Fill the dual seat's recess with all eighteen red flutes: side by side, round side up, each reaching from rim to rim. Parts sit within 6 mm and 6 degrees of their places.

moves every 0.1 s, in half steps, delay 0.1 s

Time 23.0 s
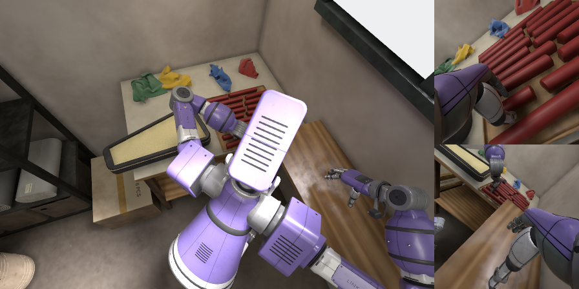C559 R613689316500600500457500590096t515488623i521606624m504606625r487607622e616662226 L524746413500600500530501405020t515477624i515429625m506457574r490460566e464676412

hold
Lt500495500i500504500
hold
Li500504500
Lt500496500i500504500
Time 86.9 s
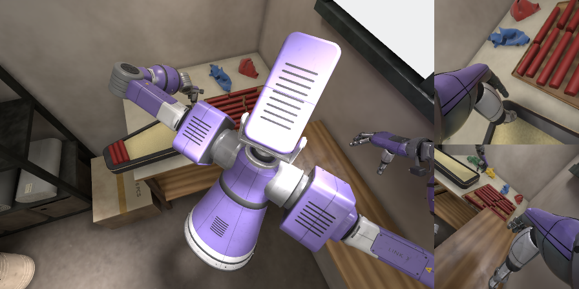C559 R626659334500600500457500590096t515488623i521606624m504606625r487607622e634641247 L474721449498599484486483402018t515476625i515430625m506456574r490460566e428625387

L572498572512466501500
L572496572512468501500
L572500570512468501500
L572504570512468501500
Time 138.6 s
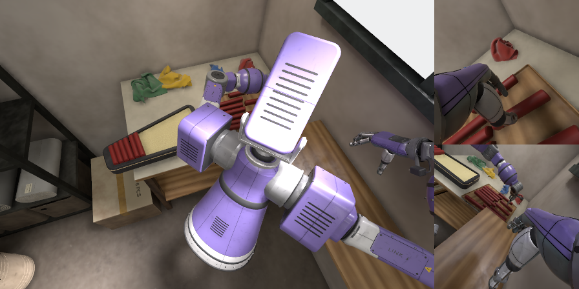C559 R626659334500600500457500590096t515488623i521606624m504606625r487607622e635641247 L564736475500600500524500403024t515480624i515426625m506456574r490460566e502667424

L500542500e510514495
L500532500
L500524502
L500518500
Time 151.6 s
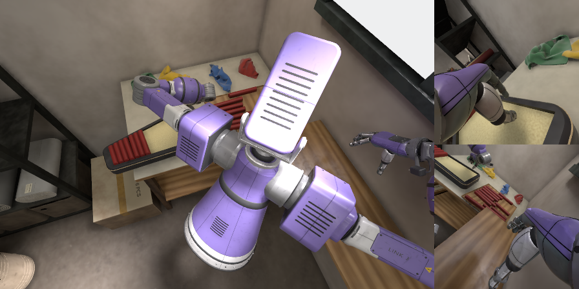C559 R626659334500600500457500590096t515488623i521606624m504606625r487607622e634641247 L459722443472596506594529480018t515476624i515430625m506457574r490460566e438653404

L594498539498530492500
L594498537498530492500
L593502529496528492500
L597498525496528492500
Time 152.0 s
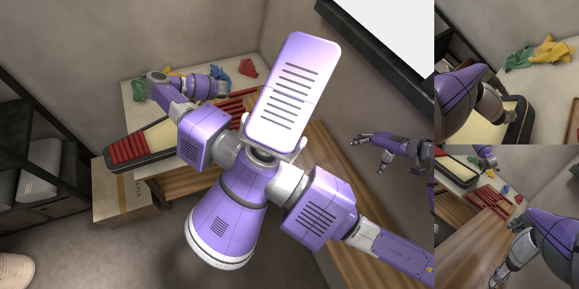C559 R626659334500600500457500590096t515488623i521606624m504606625r487607622e634640247 L476722450477597509589524462018t515476624i515430625m506457574r490460566e445654411

L597496519496528494500e552502533
L601496514496528494500
L604496506496528494500
L606500500496528492500
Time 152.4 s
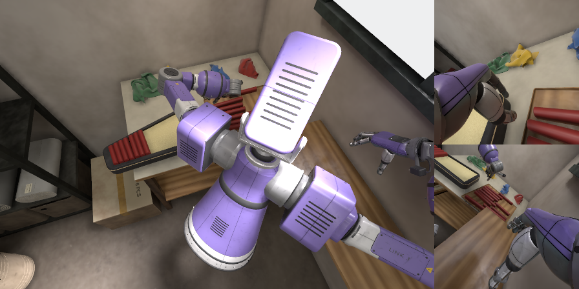C559 R626659334500600500457500590096t515488623i521606624m504606625r487607622e634640247 L497721455484598510581519444018t515476624i515430625m506457574r490460566e457655418

L606500500496528494500e563504526
L604500500494526494500
L604498496494526494500
L603498490494526494500
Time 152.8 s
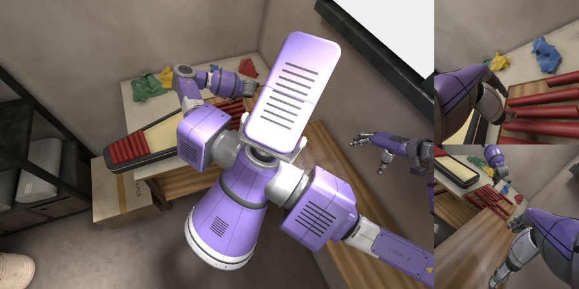C559 R626659334500600500457500590096t515488623i521606624m504606625r487607622e634640247 L519721455490599509569514428018t515476624i515430625m506457574r490460566e470657423

L605498482494528496500e569500516
L605498478494528496500
L606500472494526496500
L602498470494524496500
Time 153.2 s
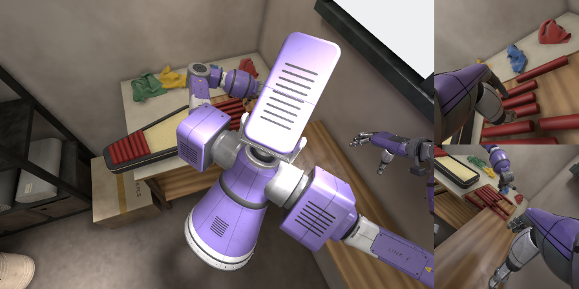C559 R626659334500600499457500590096t515488623i521606624m504606625r487607622e634641247 L541721451495600506554508416018t515476624i515430625m506457574r490460566e484657426

L598502465494526496500e568500500
L596502463494526496500
L584504465494526496500
L572510466494524496500
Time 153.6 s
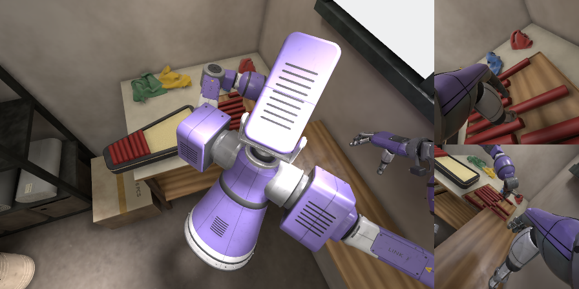C559 R626659334500600500457500590096t515488623i521606624m504606625r487607622e634641247 L562721444498600503538503407018t515476624i515430625m506457574r490460566e499658426

L551522475496516498500
L531534486
L514546493e518518493
L504552498
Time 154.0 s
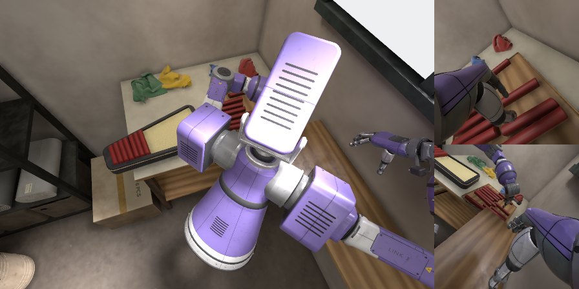C559 R626659334500600500457500590096t515488623i521606624m504606625r487607622e634641247 L574725439499600500527500404018t515476624i515430625m506457574r490460566e508661425

L500550500
L498544500
L498532502
L498522500
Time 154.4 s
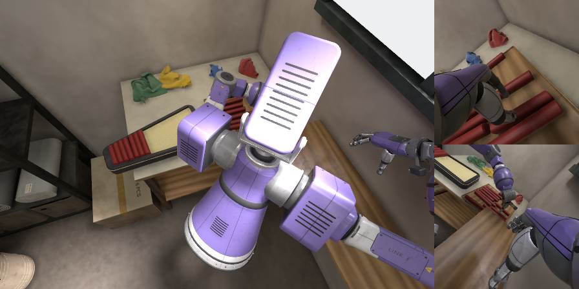C559 R626659334500600500457500590096t515488623i521606624m504606625r487607622e634641247 L574735439500600500527500404018t515476624i515430625m506457574r490460566e510666423

L498512500
hold
hold
hold
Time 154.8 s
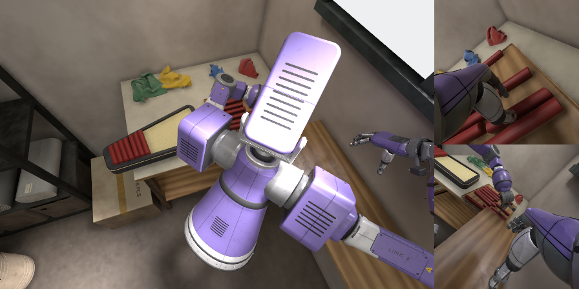C559 R626659334500600500457500590096t515488623i521606624m504606625r487607622e634641247 L574738439500600500527500404018t515476624i515430625m506457574r490460566e509668423

L502502500
L502506500
L502512498500502500500
L502516498
L500514502
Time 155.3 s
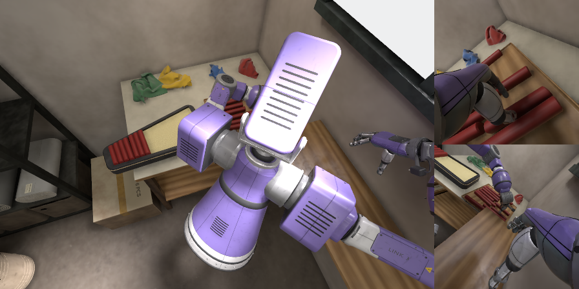C559 R626659334500600500457500590096t515488623i521606624m504606625r487607622e634641247 L574740438500600500526500403018t515476624i515430625m506457574r490460566e510668423

L500510504
L500506506
L500504508
L497502510
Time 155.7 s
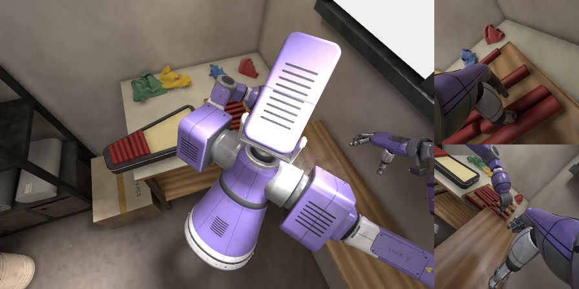C559 R626659334500600500457500590096t515488623i521606624m504606625r487607622e634641247 L574742439500600500526500403018t515476624i515430625m506457574r490460566e510670422

L495504510
L498506504
L500508498
L500510494e504500500
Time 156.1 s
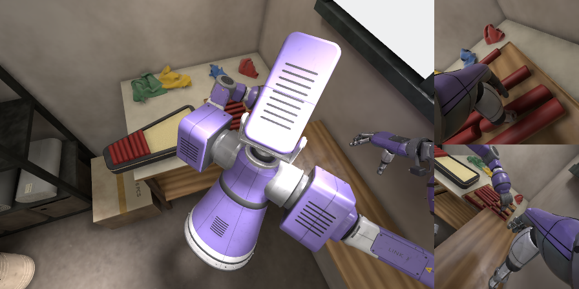C559 R626659334500600500457500590096t515488623i521606624m504606625r487607622e634641247 L574743441500600500526500403018t515476624i515430625m506457574r490460566e509670422

L500510496
L500510498
L500506500
hold
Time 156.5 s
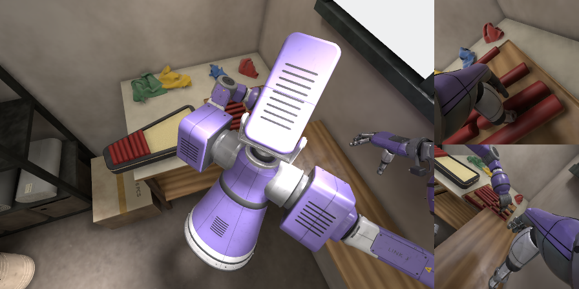C559 R626659334500600500457500590096t515488623i521606624m504606625r487607622e634641247 L574745440500600500526500403018t515476624i515430625m506457574r490460566e510670422

L500502500
hold
hold
Lt500497500i500503500
Lt500495500i500505500
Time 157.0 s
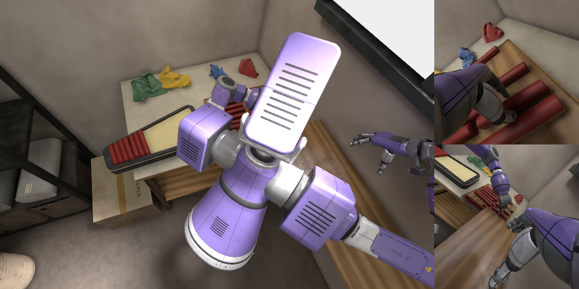C559 R626659334500600500457500590096t515488623i521606624m504606625r487607622e634641247 L574745440500600500526500403018t515476624i515430625m506457574r490460566e510671422

hold
Lt500495500i500505500
Lt500499500i500501500
Lt500496499i500505499m500500499
Lt500492497i501509497m500500497r500500497
hold
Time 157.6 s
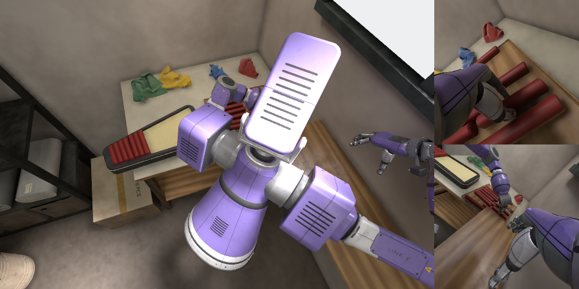C559 R626659334500600500457500590096t515488623i521606624m504606625r487607622e634641247 L574745440500600500526500403011t515472625i515434626m506457574r490460566e510671422

Lt500491498i501509498m500500497r500500497
Lt501490498m500500497r500500497
Lm500500497
Lt501491498m500500497r500500497
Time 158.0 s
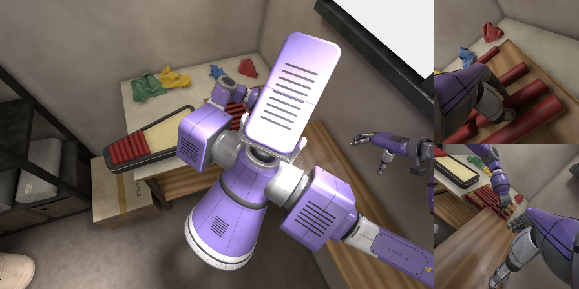C559 R626659334500600500457500590096t515488623i521606624m504606625r487607622e634641247 L574745440500600500526500403010t515471624i515435625m506456570r490460561e510671422

hold
L500498500m500500497r500499497
L500490500
L500482502m500500497
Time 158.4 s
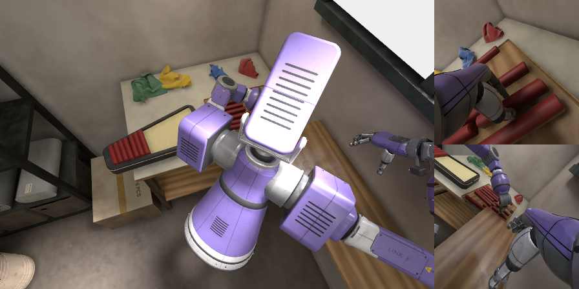C559 R626659334500600500457500590096t515488623i521606624m504606625r487607622e634641247 L574745440500600500526500403010t515471624i515435626m506456566r490460558e510671422

L502472502r500499499
L502462500
L502452498m500499499r500499499
L502448498e494470508
